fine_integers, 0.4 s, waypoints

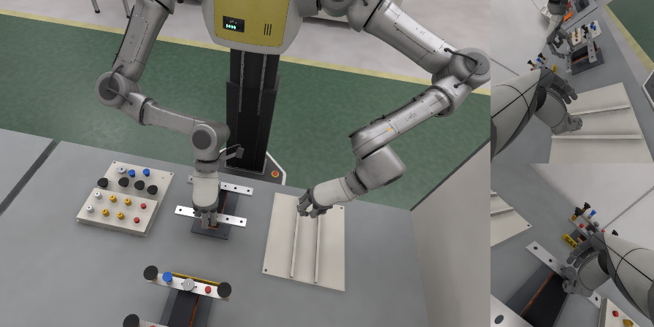R 605 4 103, 0 -1 -100, 99 15 0, 37, tips 14 24 134, 26 77 135, 6 78 135, -11 44 68. L 540 295 134, 0 0 -100, -37 93 0, 40, tips 14 -23 134, 26 -79 135, 7 -79 135, -11 -43 71. Base. Camera 968 137 860, -59 -8 -80, -20 98 5
60515,431,10329,20369,23796,-170,3715,1427,2448,13424,2614,7719,13546,645,7846,13495,-1094,4435,6757,54012,29461,13419,-5980,30814,-18,3959,1404,-2296,13397,2602,-7873,13544,712,-7877,13513,-1100,-4321,7128,0,0,0

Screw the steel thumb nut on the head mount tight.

60507,405,10446,8814,30196,-140,3633,1382,2483,13421,2513,7622,13545,646,7715,13561,-1095,4364,7084,54007,29526,13396,-5985,30815,-10,3955,1422,-2304,13400,2602,-7878,13542,712,-7882,13510,-1099,-4320,7138,-7,-8,-1
